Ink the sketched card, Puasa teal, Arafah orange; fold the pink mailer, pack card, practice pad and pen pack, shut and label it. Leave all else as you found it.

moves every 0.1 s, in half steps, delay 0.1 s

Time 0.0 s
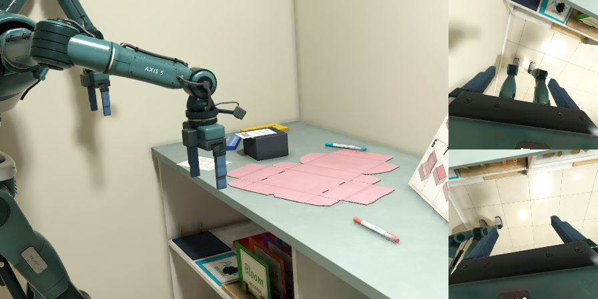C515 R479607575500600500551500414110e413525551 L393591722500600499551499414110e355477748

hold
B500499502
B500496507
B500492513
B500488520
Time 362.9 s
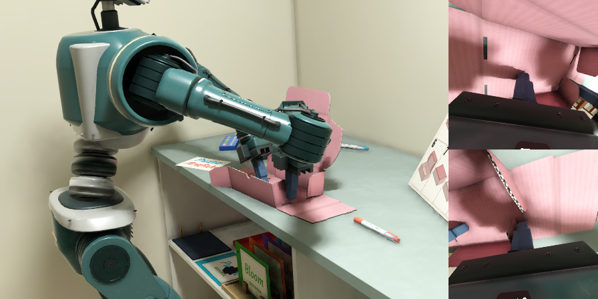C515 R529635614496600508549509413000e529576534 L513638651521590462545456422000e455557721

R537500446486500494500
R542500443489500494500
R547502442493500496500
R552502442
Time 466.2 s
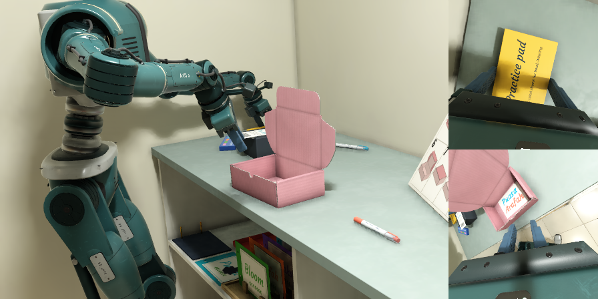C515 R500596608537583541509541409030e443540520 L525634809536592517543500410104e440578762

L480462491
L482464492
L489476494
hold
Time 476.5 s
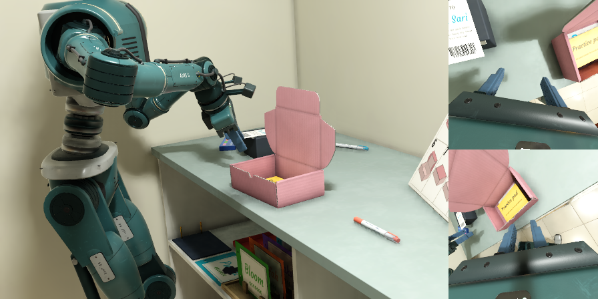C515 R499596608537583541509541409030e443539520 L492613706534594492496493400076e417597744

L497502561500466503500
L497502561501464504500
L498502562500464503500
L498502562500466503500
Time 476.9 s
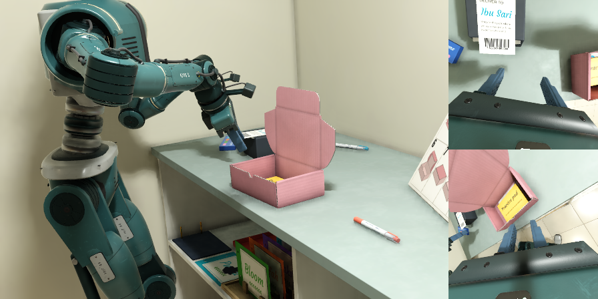C515 R499596608537583541509541409030e443539520 L492613720533595501523493403076e412597744

L498502562500466503500
L497502564500466503500
L496502562500466503500
L496500562500464503500
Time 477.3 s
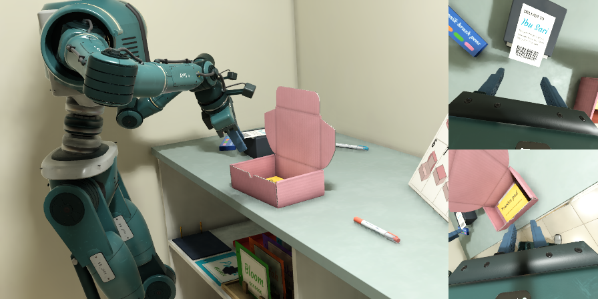C515 R499596608537583541509541409030e443539520 L491613734529595508547493412076e410597744

L496498562500464503500
L496498562500466506500
L497500564500466506500
L497500564500466503500
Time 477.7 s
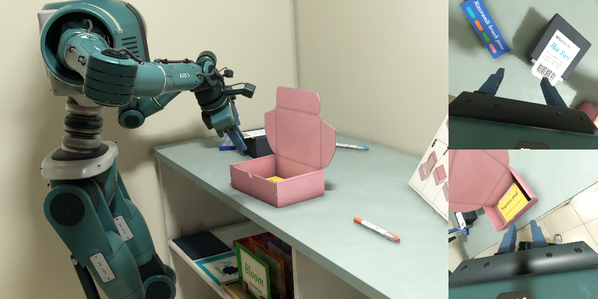C515 R499596608537583541509541409030e443539520 L490613748523596515569495428076e412597744

L496502562500466503500
L497502561500466503500
L498506562500464503500
L497514561500464503500
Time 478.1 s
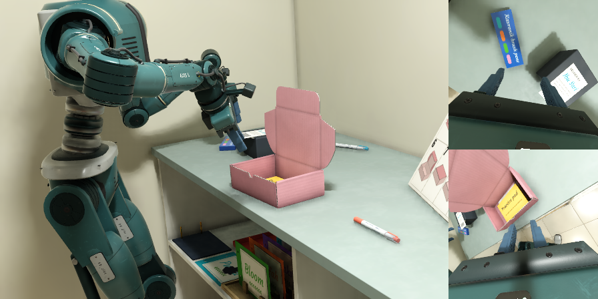C515 R499596608537583541509541409030e443539520 L489614762516597519586496449076e415597745

L500524558500466503500
L502534554500470503500
L502540551500472503500
L504542548501472501500
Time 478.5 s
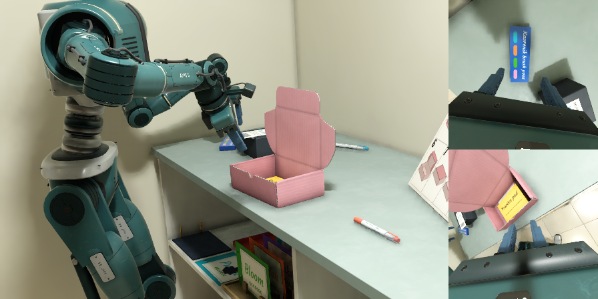C515 R499596608537583541509541409030e443539520 L489621774509597522596498471076e417597745

L503536538501478501500
L502528528501484501500
L501518518501488501500
hold
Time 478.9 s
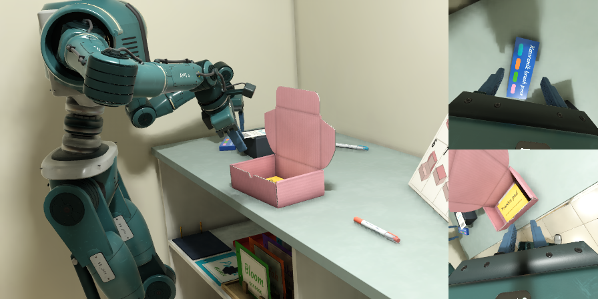C515 R499596608537583541509541409030e443539520 L489627781504597523599499485076e420597744

hold
hold
L500516500500500500496
L499532499
L499538499
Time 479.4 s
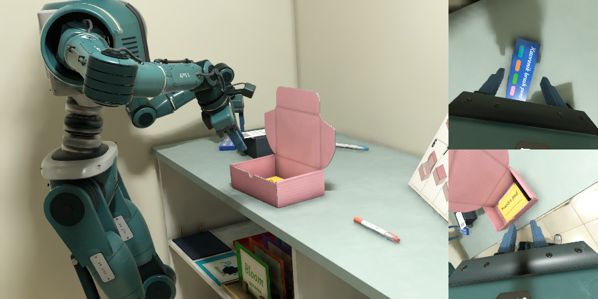C515 R499596608537583541509541409030e443539520 L489630781504597523599499485072e419598743

L500534497500502500494
L499530499
L500522500
hold
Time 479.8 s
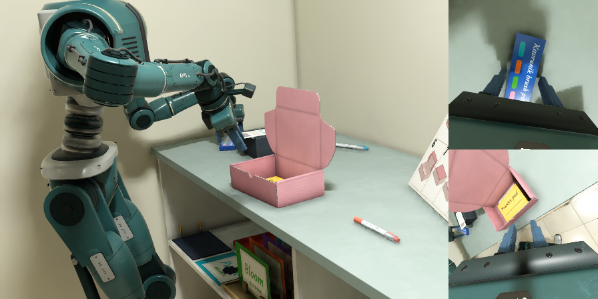C515 R499596608537583541509541409030e443539520 L489637780504597523599500484066e418598742

L500502500
hold
hold
L500500500500500500495
hold
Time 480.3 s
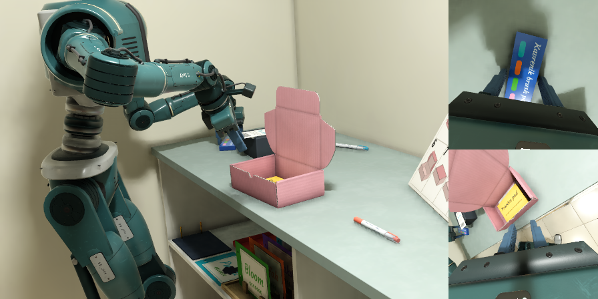C515 R499596608537583541509541409030e443539520 L489638780504597523599500484063e418598742

L500500500500500500495
hold
L500500500500500500495
hold
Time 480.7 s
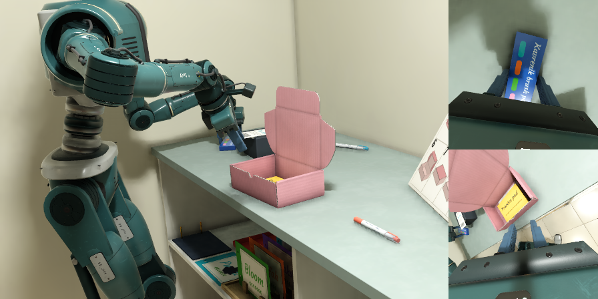C515 R499596608537583541509541409030e443539520 L489638780504597523599500484054e418598742

L500500500500500500495
hold
hold
L500500500500500500505
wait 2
L499484499500504500500
L497464494500508500500
L496444493500512500500
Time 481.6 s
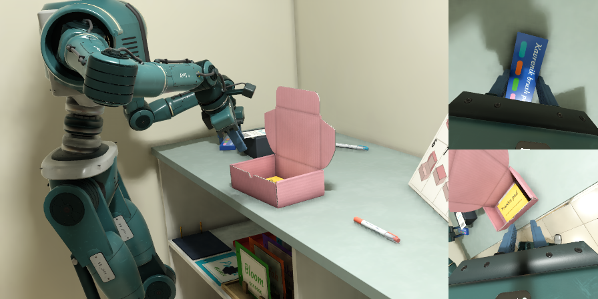C515 R500596608537583541509541409030e443539520 L489635780505597523598500482053e418598743

L496432490500516500500e495486524
L498426483500522500500
L501428477500528500500
L502442465500532500500
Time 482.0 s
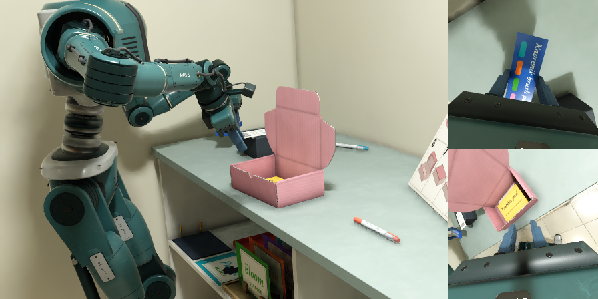C515 R499596608537583541509541409030e443539520 L488620777508597523595499468053e417595747

L503462453499534501500
L503482448500536503500e490494512
L504494444500536500500e480484525
L506498439500536500500e476474536
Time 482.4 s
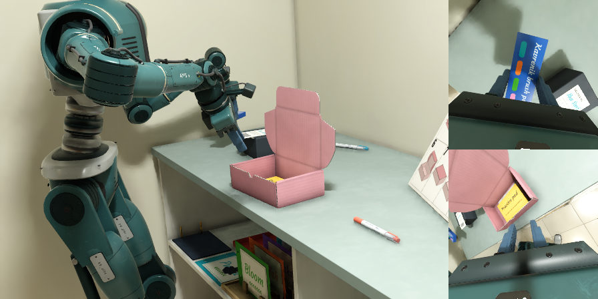C515 R499596608537583541509541409030e443540520 L489613767513597520583500444053e414593751

L507498438500536500500e485466542
L507500438499536499500e490462545
L506500439497534500500e495462541
L506500439497534500500e504476524
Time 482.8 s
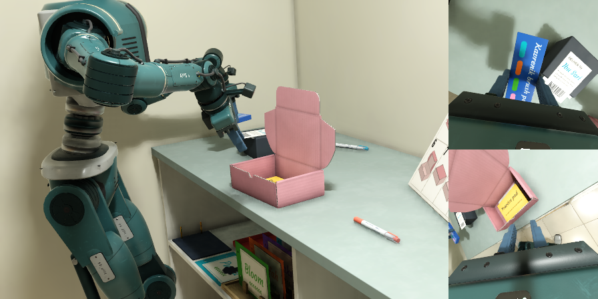C515 R499596608537583541509541409030e443540520 L491613753518597516565500424053e412585760

L506500439499536499500
L503500439500536500500
L503500442500536500500
L501500443500536500500
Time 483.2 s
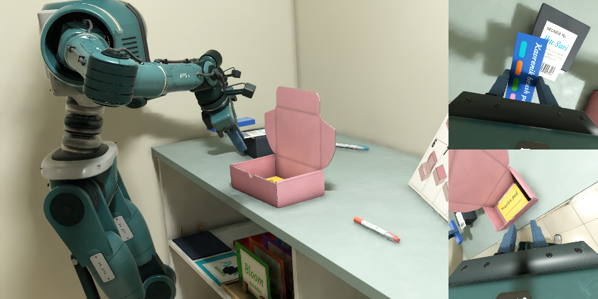C515 R499596608537583541509541409030e443540520 L492613740522597510542500409053e414584761

L501500443500536500500
L501498446499536501500
L503498448499536501500
L500498448499536499500
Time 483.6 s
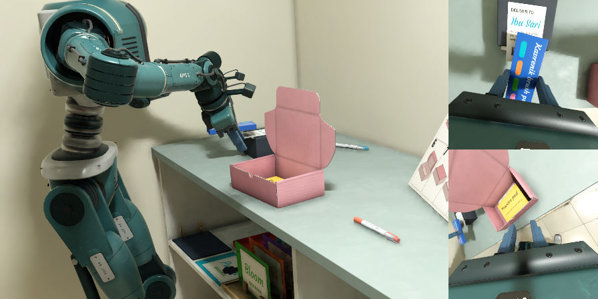C515 R499596608537583541509541409030e443540520 L492613729523597505519500402053e417584761

L500500448499536499500
L501502449500536500500
L500502450500536500500
L497502450500536500500
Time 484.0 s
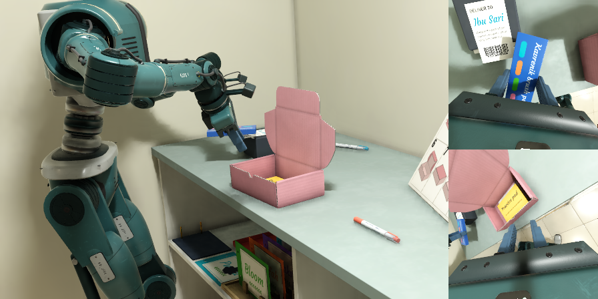C515 R499596608537583541509541409030e443540520 L492613716524597497487500401053e423585760

L497500450500534500500
L497500450499536501500
L498500452499536501500
L501502449500534500500
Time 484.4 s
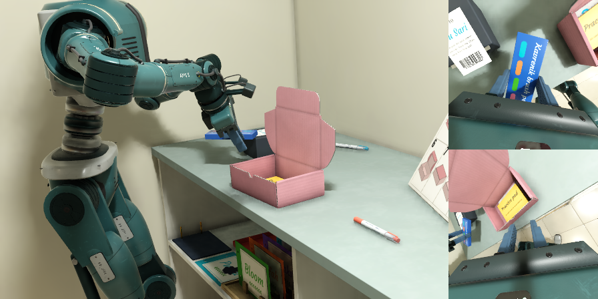C515 R499596608537583541509541409030e443540520 L492613705521597491461500408053e428586757

L503502445499536499500
L507500438499536499500
L514500431500534500500
L525502421500534500500
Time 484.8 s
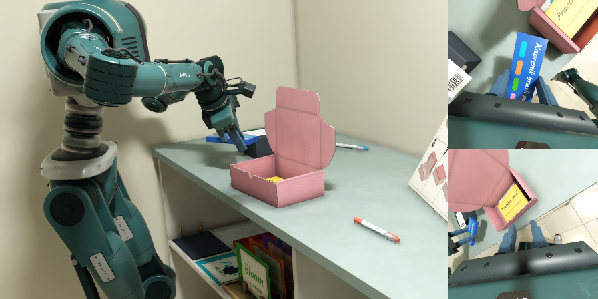C515 R499596608537583541509541409030e443540520 L493614692519597485437500422053e437589751

L535504415500530500500
L544504416500522500500
L553504416500516500500
L557504418499514499500
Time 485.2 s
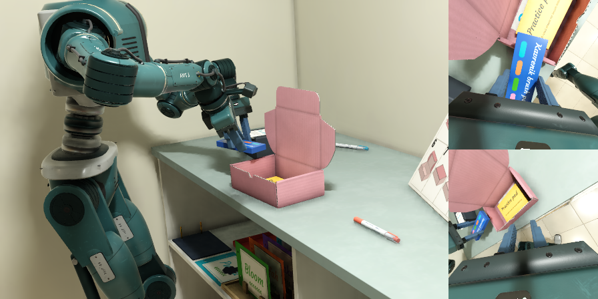C515 R499596608537583541509541409030e443540520 L502615673515597482423500436053e452591736

L557504418499512499500
L557504418499512499500
L556506419499512499500
L551518429499510499500
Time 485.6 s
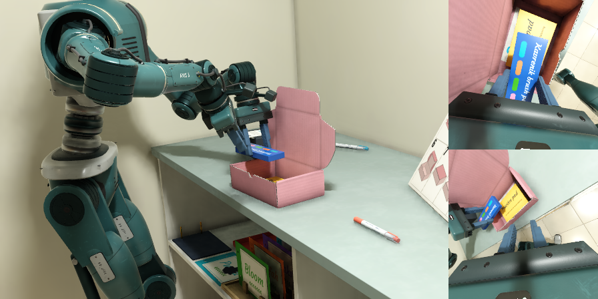C515 R499596608537583541509541409030e443540520 L514616655513597481417500445053e464588720

L542530443499508499500
L529542470
L516552490499502501500
L508552503
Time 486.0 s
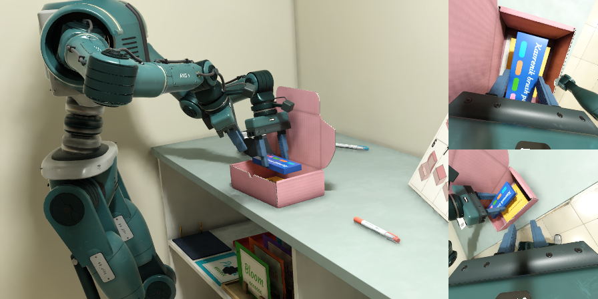C515 R499596608537583541509541409030e443540520 L522624644512597480414500449053e467587712

L504546504499500499500
L501534501
L500522500
L500514500
